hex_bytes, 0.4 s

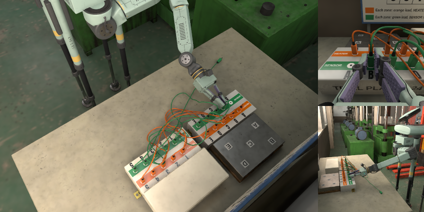R 282 921 574, 59 21 -78, -80 0 -60, 13. Base. Camera 1009, 1 86 52, 100 -1 0

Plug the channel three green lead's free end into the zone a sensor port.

7F27FC7FC800800800C41800800800
